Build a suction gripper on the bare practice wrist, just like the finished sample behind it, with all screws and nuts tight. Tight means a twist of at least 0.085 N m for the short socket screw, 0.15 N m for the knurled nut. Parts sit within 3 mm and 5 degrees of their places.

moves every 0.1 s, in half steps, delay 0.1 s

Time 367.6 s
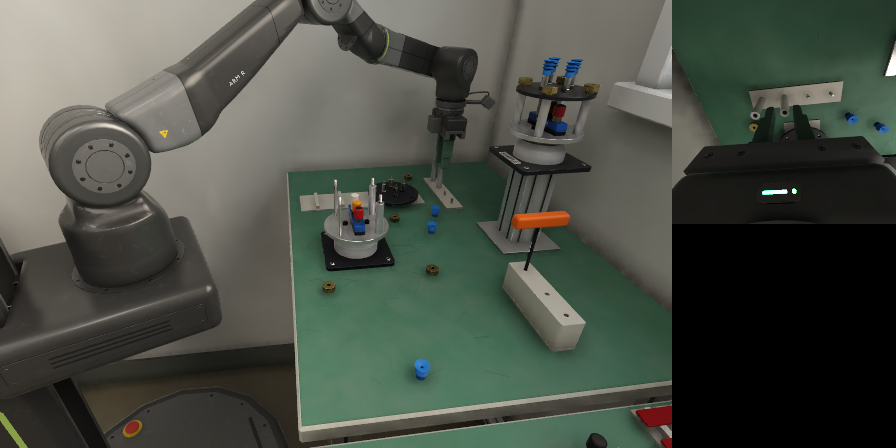C531 R567596479499600499510500401026e492501439

R497522497
R495514496501500498474
R497508497
R499502497500500500500
hold
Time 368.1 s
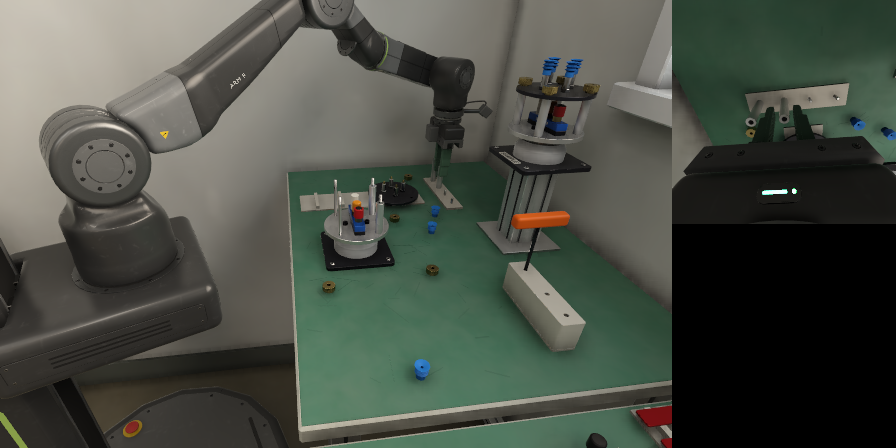C531 R567600479500600500510500401013e492502440

hold
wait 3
R499496497
R497490497
R497480497
R497470497
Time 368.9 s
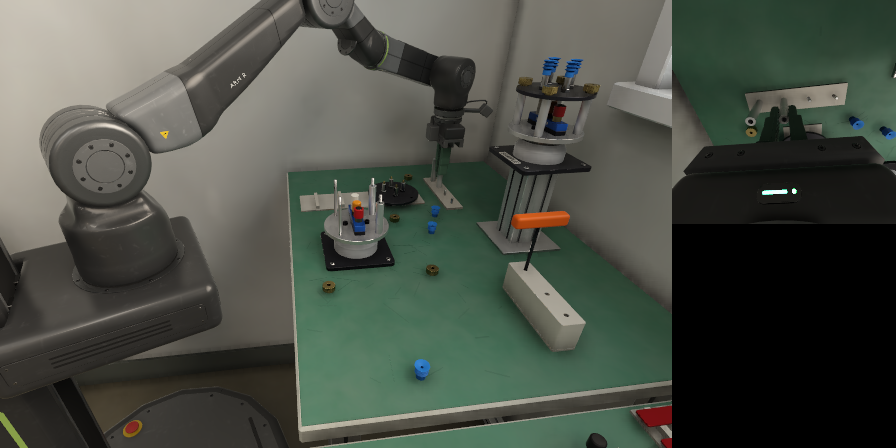C531 R567598479500600500510500401013e492500439

R489460489
R476452478
R459444456
R445440436
R437440423
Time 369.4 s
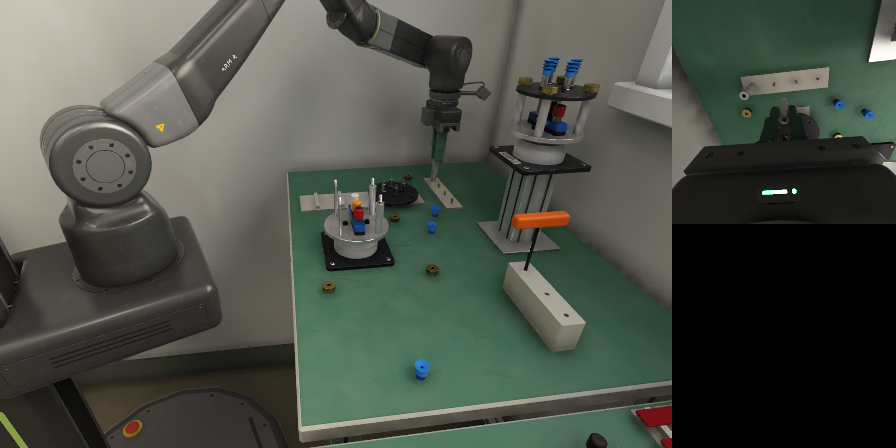C531 R559585470500600500510500401013e485484432

R433444419
R428450419
R426454418
R428458415
R431462412
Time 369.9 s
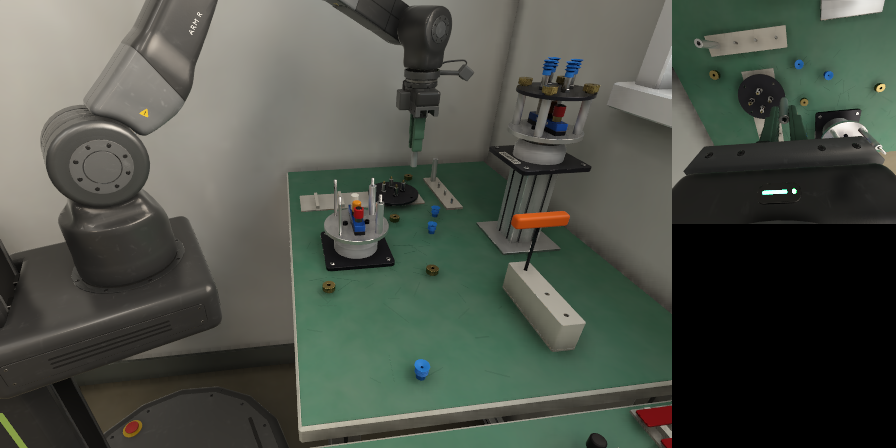C531 R540572448500600500511500401013e469462416

R433462412
R433462412
R428464413
R426470412
R423478411
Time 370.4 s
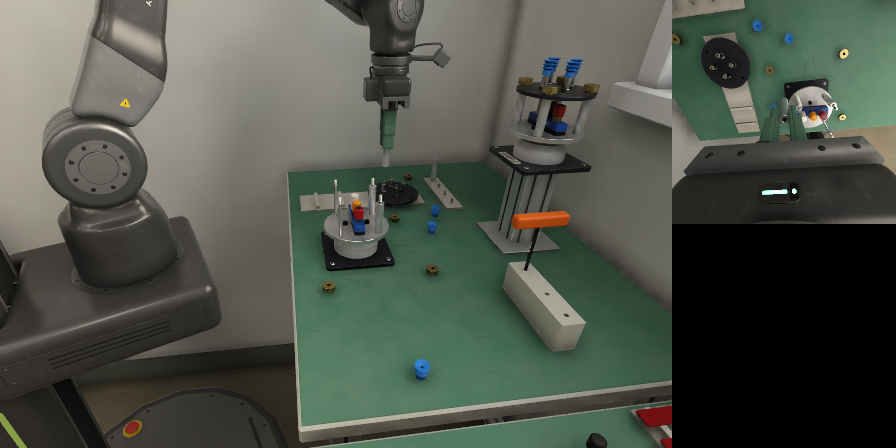C531 R521563424500600500510500401013e450448399

R422486408
R426496412
R437504425
R454512446
R472516466
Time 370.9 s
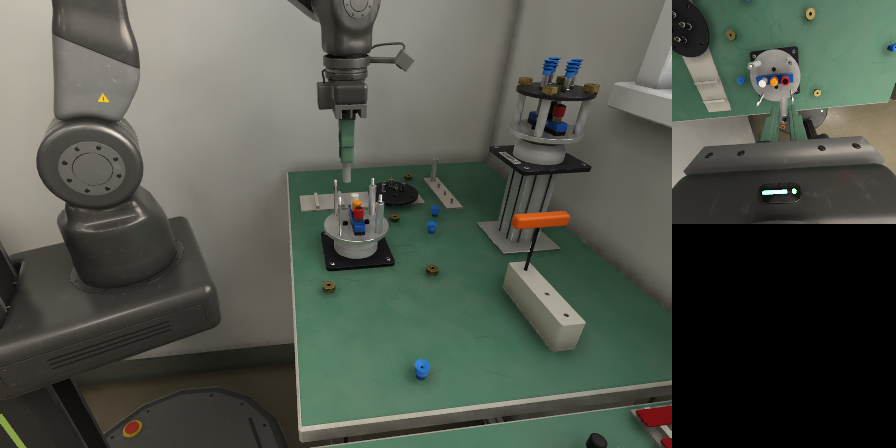C531 R503562403500600500510500401013e435443388

R487516482
R498510495
R500506500
R502504501
hold
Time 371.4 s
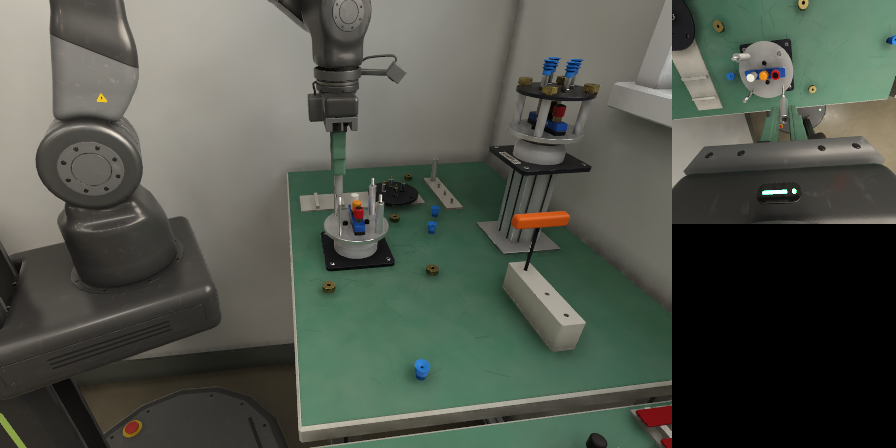C531 R502565400500600500510500401013e436443388

R500500500
hold
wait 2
R500504500
R502508501
R502506501
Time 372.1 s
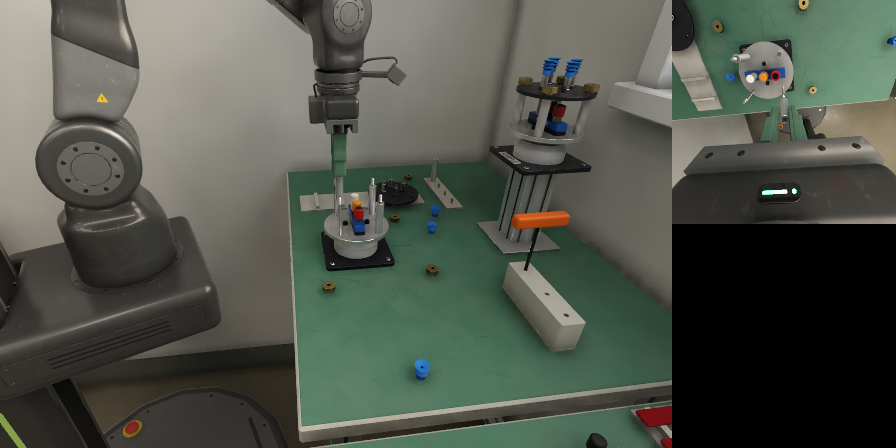C531 R502566400500600500510500401013e437443388

R502504501
hold
R498502499
R498504499
hold
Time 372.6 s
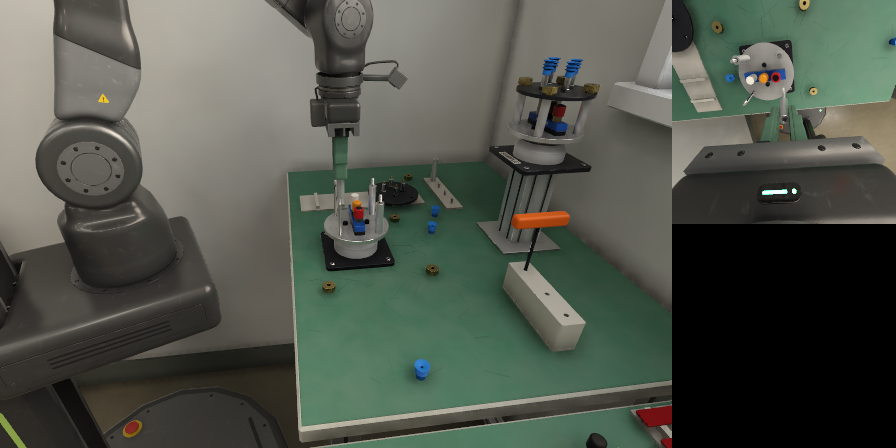C531 R502567401500600500510500401013e438443389

R500504500
R498504499
hold
hold
R500500500
hold
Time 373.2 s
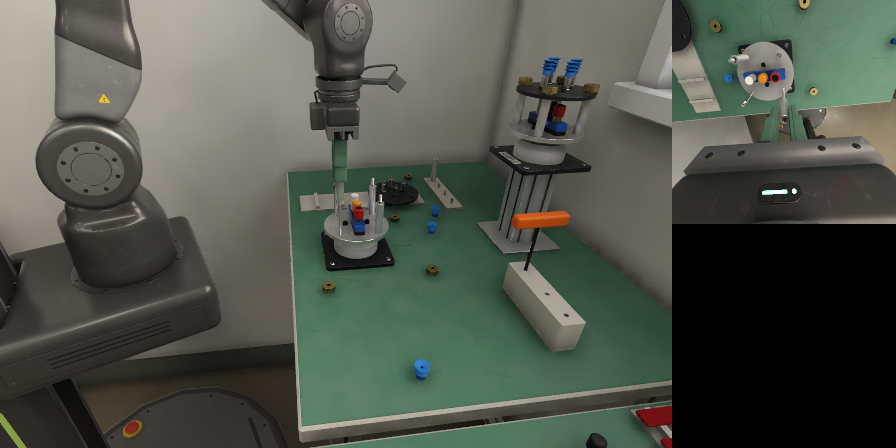C531 R502568400500600500510500401013e439443389

hold
hold
R498504499
R499510497
R499520497
R499532497
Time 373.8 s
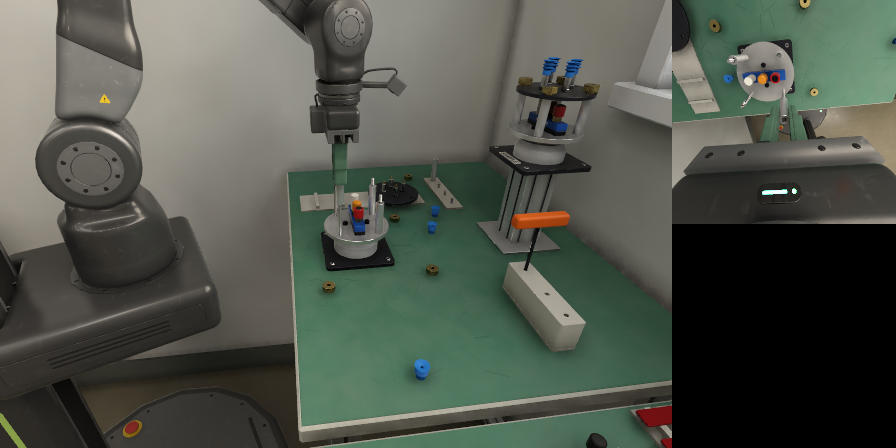C531 R502570400500600500510500401013e440444390

R499548497
R499562497497500501500
R500552500
R500544500
R499532497
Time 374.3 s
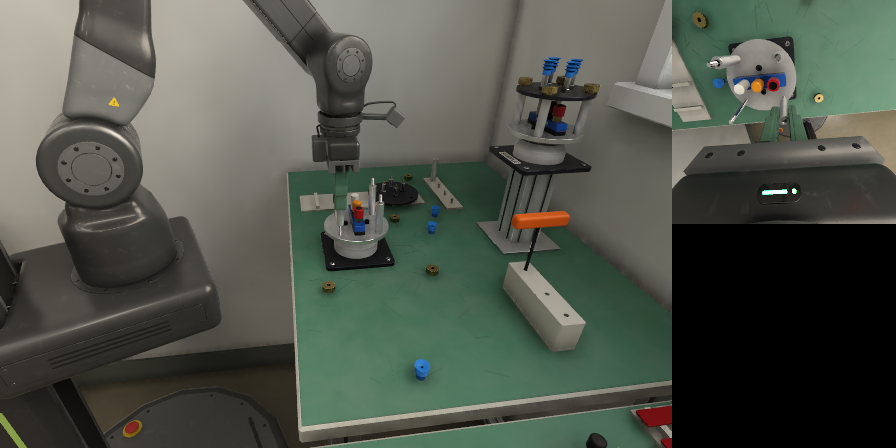C531 R502584401499600499510499401013e452448395

R499518497500500500515
R501508498500500500510
R501506498
hold
hold
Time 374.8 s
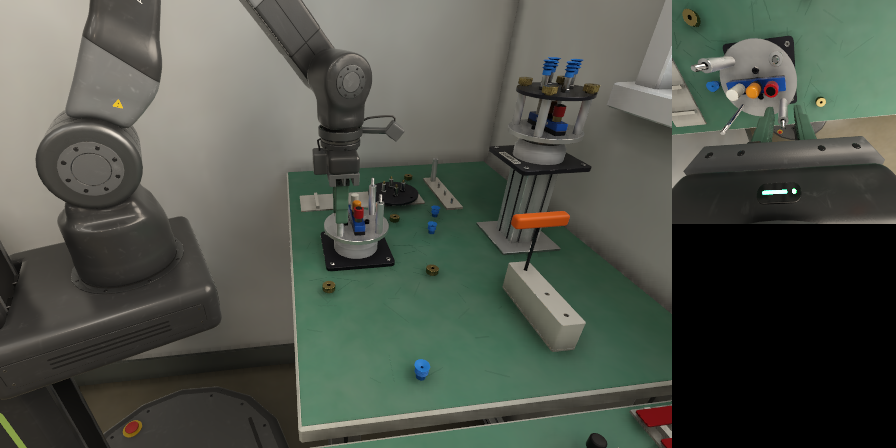C531 R502587400499600499510499401023e455449396

hold
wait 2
R498486499
R498470499
R499446502
R500426506
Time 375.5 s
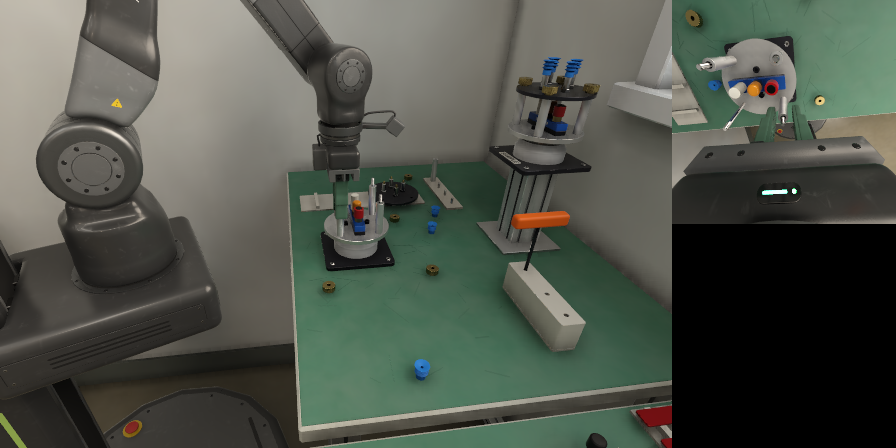C531 R502582400499600499510499401023e449447394

R506404517
R518398532500500500503
R537426559
R556466583
R570500597
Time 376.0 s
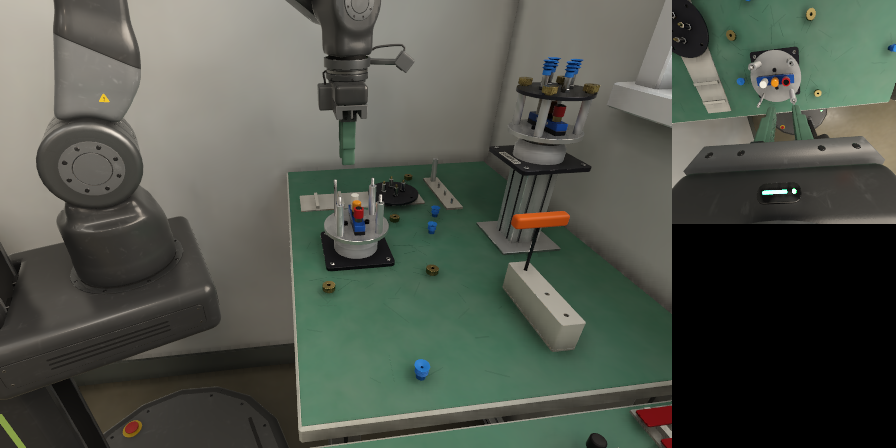C531 R508560410500600499510499401023e441444392

R574518599
R573530596
R569534595
R569538595503500499500
R571542595
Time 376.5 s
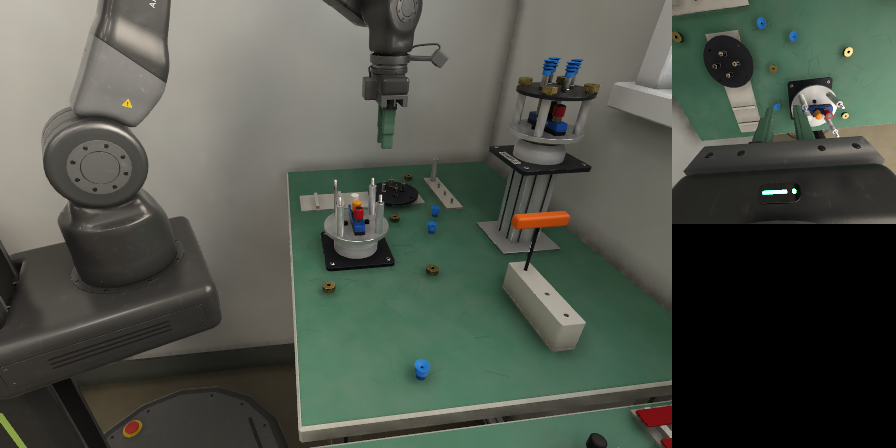C531 R528566437499600499510499401026e461455410

R568546597
R567546598
R569542595
R570540593
R566542591
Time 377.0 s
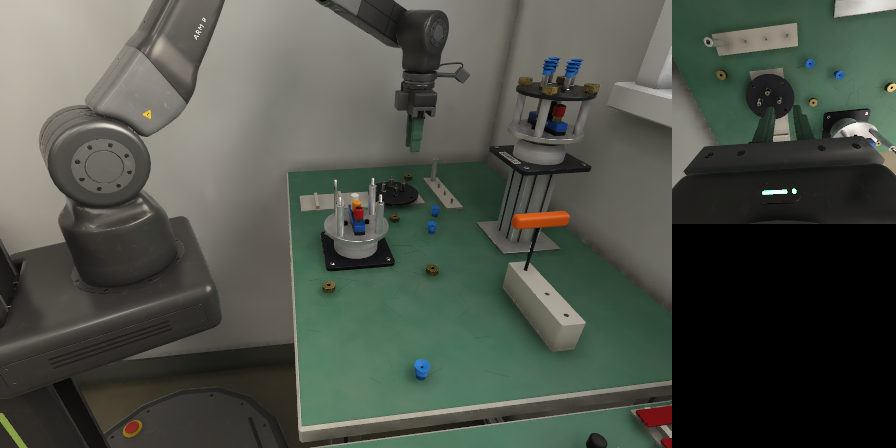C531 R547578463499600499510499401026e478475429

R562544590
R557540586
R551536579
R538530557
R525526535
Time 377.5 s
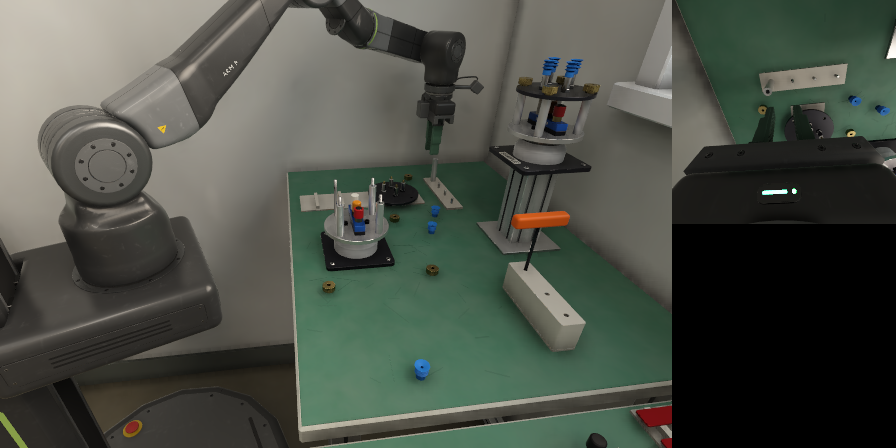C531 R563589487499600499510499401026e489500443

R513518516
R505512504
R501506498
R499504497
hold
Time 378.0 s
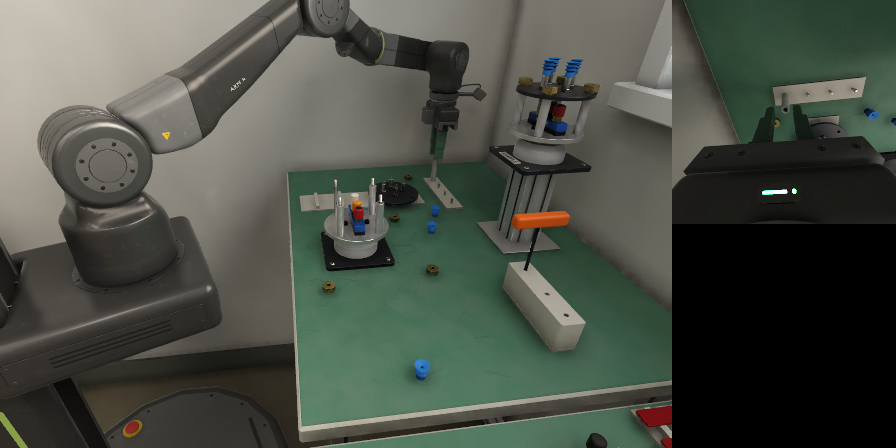C531 R566593490500600499510499401026e490505445

hold
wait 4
R499504497
R499510497
R497520497
R497526497
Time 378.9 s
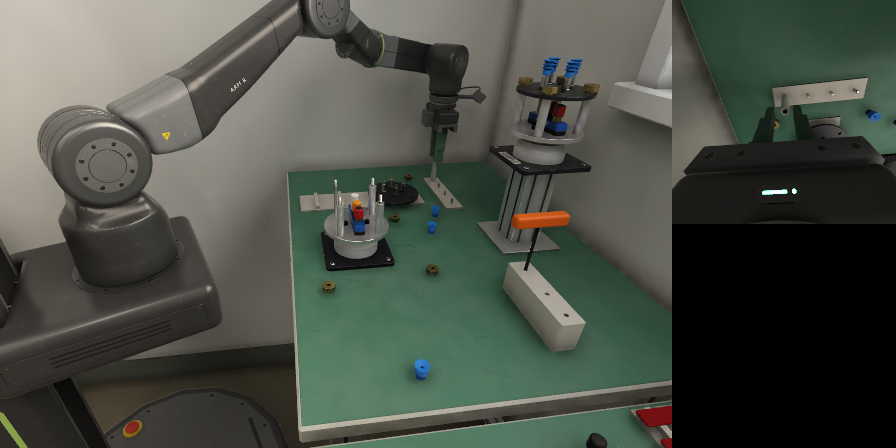C531 R566595490500600500510500401026e491506445

R500524496
R500518496500500500474
R499508497
R501502498
hold
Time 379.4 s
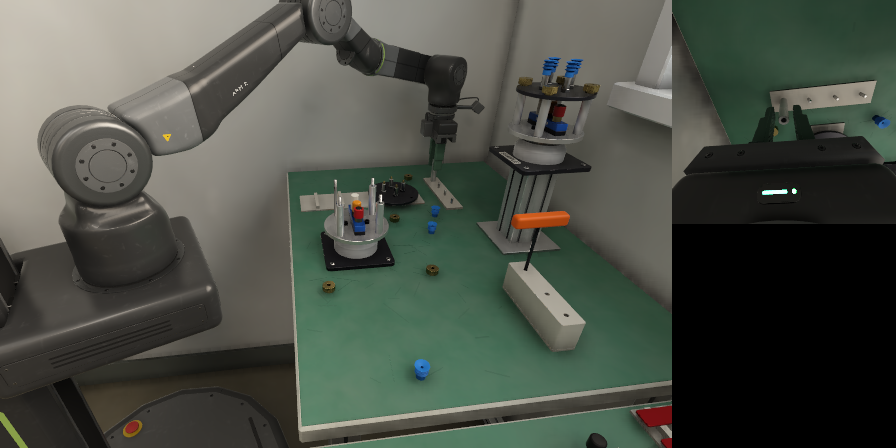C531 R566600490499600499510499401026e491508445

R499500497
hold
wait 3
R498494499
R498488499
R499478497
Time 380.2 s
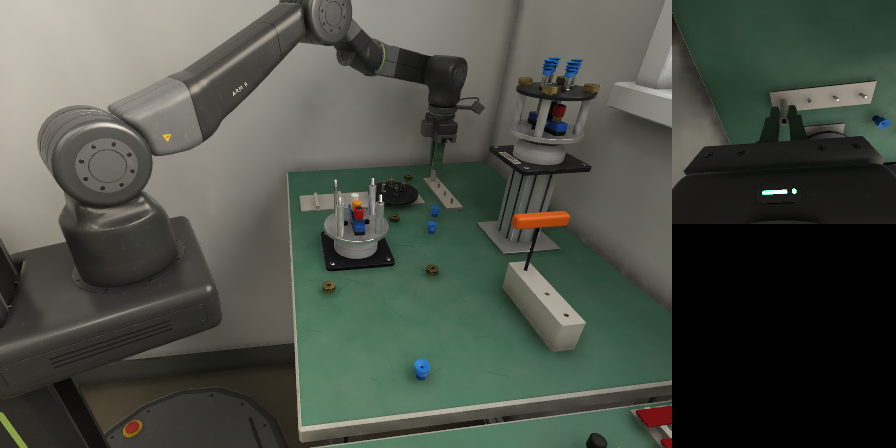C531 R566600490499600499510499401013e491508445

R498470495
R490458488
R478446474
R458438452
R438436432
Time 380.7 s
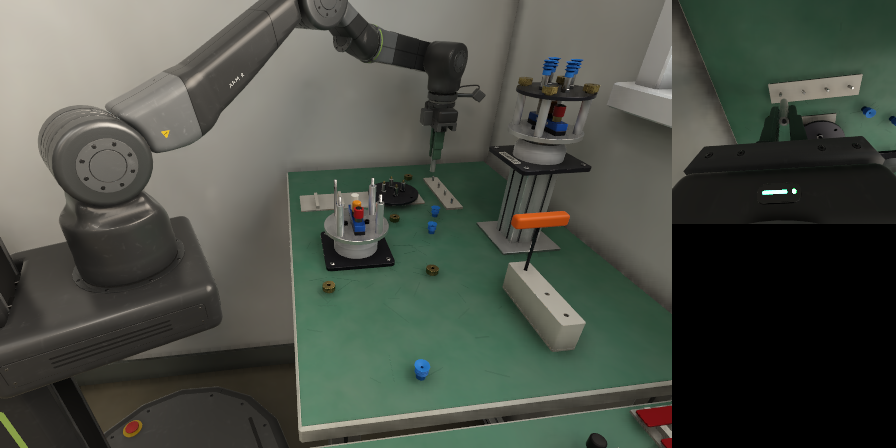C531 R563589486500600500510500401013e487494440

R425436420
R421442414
R421450410
R422454408
R419456409
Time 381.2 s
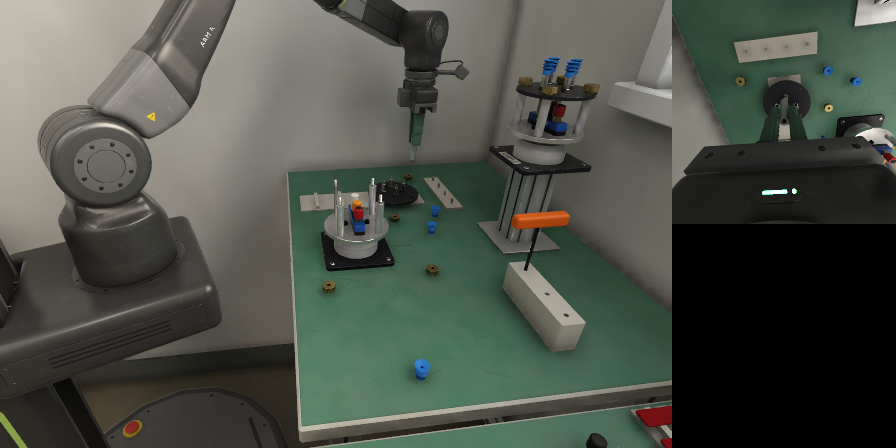C531 R542574464500600500510500401013e470466423

R418456413
R418460413
R416464410
R418472407
R420482407
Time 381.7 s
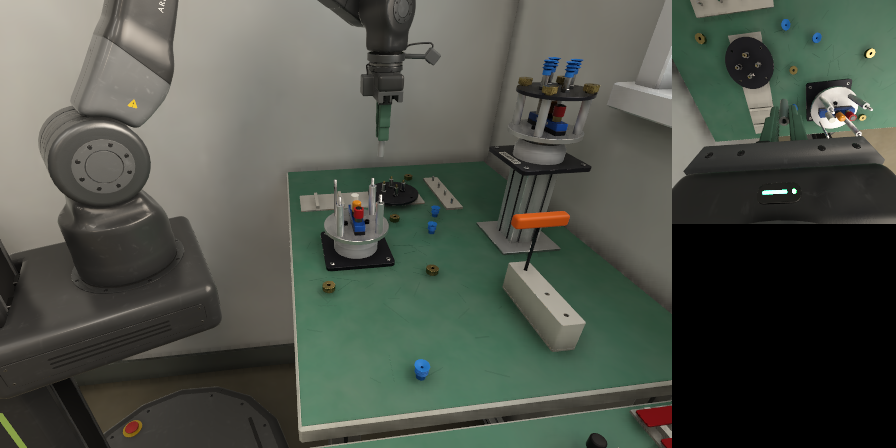C531 R520564439500600500510500401013e450449405

R424490413
R429498422
R446506441
R463514462
R483516483
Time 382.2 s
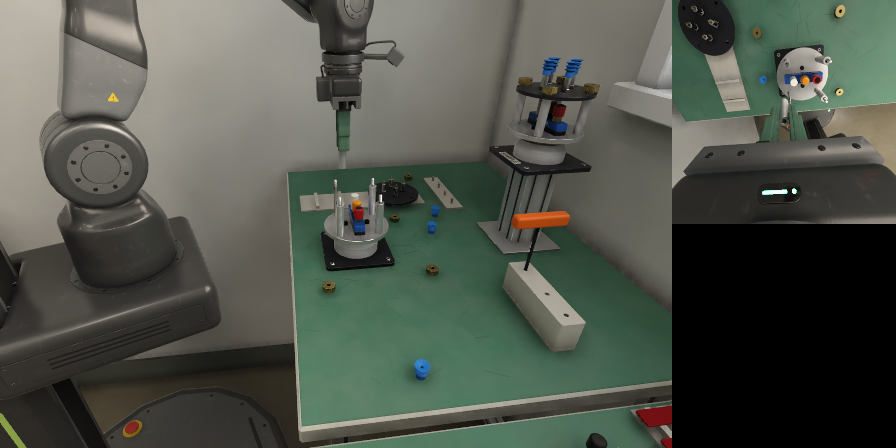C531 R502563419500600500510500401013e437444393

R495512496
R499506502
R497504501
R498502499
hold
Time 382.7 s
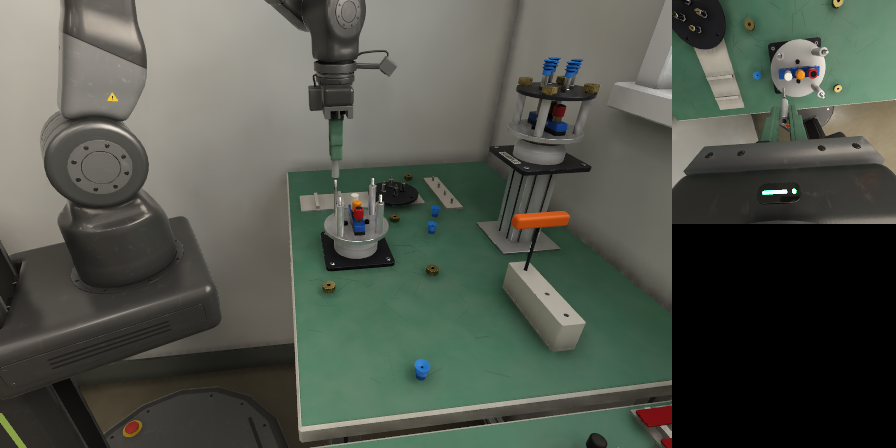C531 R500566418500600499510499401013e438444394

hold
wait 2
R500502500
R500506500
R500506500
R498504499
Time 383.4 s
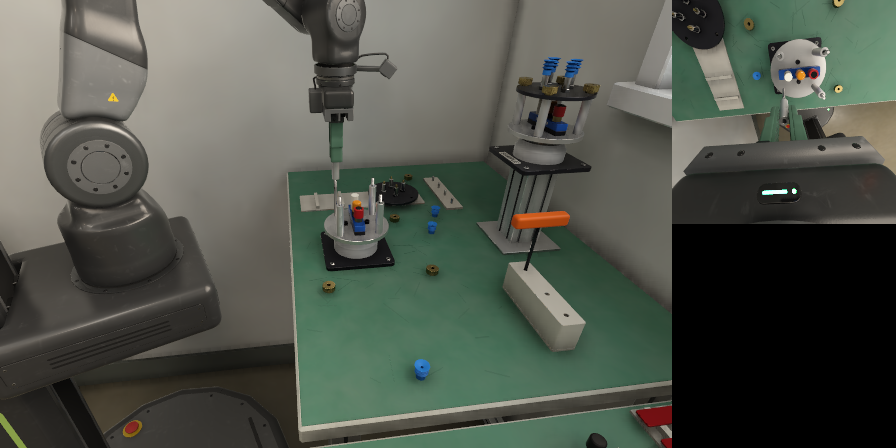C531 R501567418499600499510499401013e439444394

R498502499
R501502498
R501502498
R501502498
R498504499
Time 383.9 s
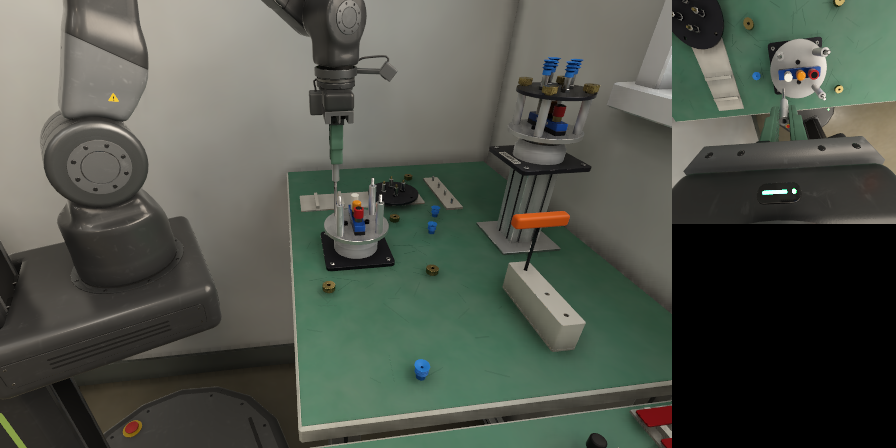C531 R501567418499600500510500401013e439444395

R498506499
hold
hold
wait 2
R500496500
R500490500
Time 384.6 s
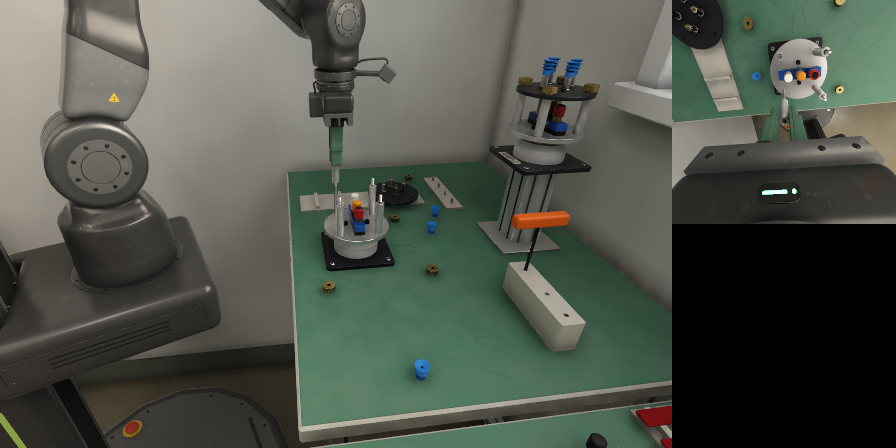C531 R501568418499600499510500401013e440444395

R500486500
R500488500
R498492499
R498496499
hold
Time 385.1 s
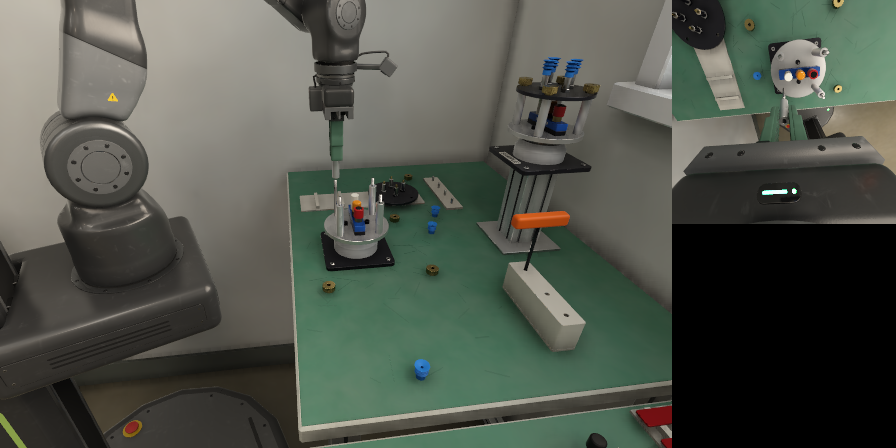C531 R501566419500600499510499401013e438444394

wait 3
R498504499
R498508499
R498506499
R498504499
R498504499
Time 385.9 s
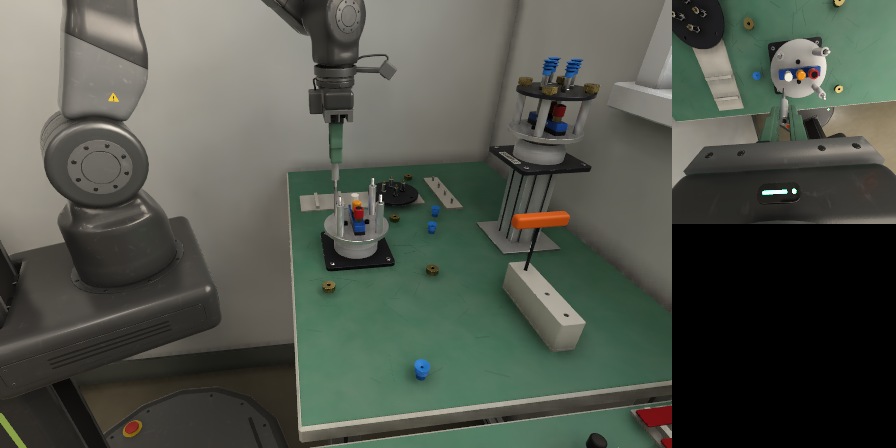C531 R500567418499600499510499401013e439444394

R498502499
hold
R501500498
R503500499
R502500501
hold
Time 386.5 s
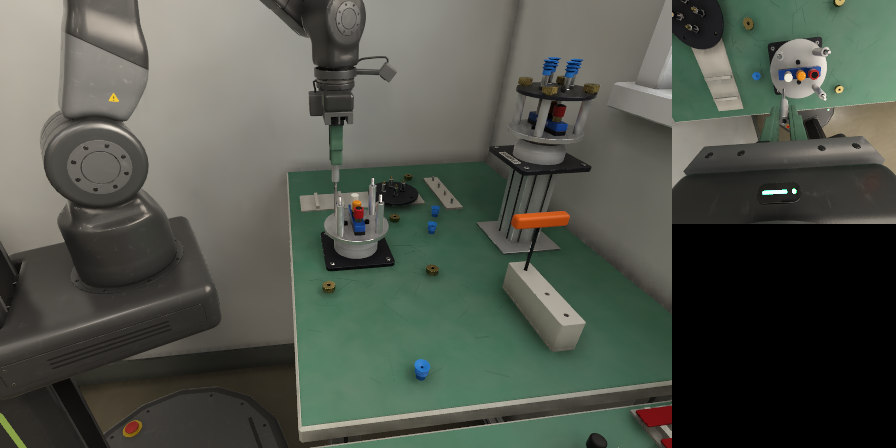C531 R501568418499600499510500401013e440444395

hold
R498500499
hold
R498502499
R500504500
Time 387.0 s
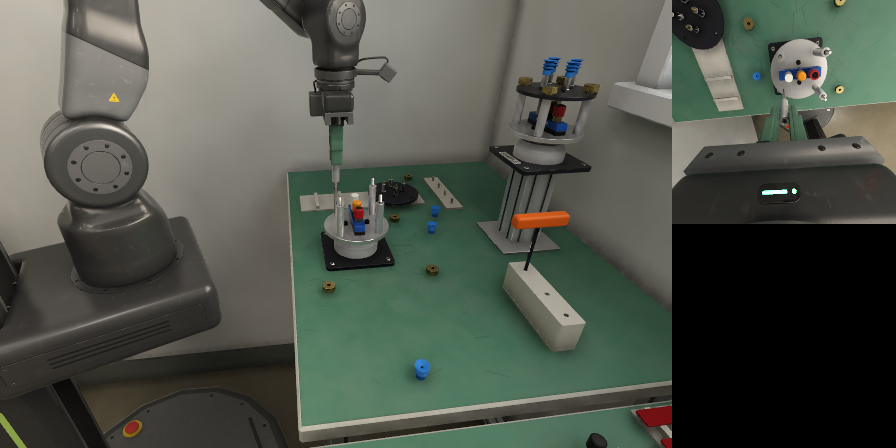C531 R501568419500600499510500401013e440444395

R500504500
hold
hold
R500504500
R501512498
R499522497
